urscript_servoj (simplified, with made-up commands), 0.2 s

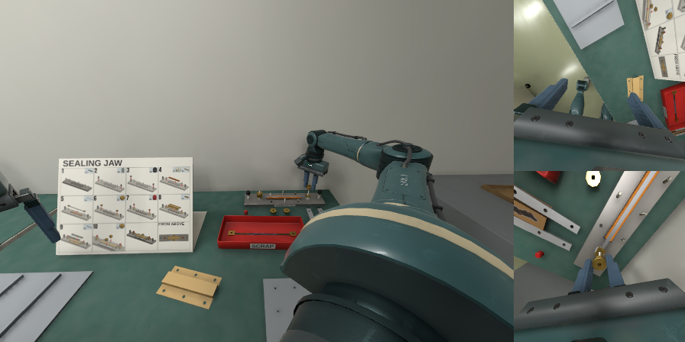R joints 54 95 -61 66 95 -86 -113, 299 -700 913, -1 0 -100, 99 -10 -1, 25. L joints 113 17 -92 79 -70 98 -117, 479 43 1088, 0 0 -100, 0 -100 0, 110. Torso joints 356. Base. Head -51 28. Camera 86 -71 1313, 55 -69 -47, -78 -63 0
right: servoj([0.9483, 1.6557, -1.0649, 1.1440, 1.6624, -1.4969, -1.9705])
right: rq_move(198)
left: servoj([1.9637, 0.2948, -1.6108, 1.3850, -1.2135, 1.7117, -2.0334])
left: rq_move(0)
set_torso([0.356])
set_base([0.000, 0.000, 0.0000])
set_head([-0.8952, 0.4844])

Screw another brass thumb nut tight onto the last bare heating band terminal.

right: servoj([0.9460, 1.6581, -1.0672, 1.1515, 1.6595, -1.4904, -1.9580])
right: rq_move(212)
set_base([0.000, 0.000, 0.0003])
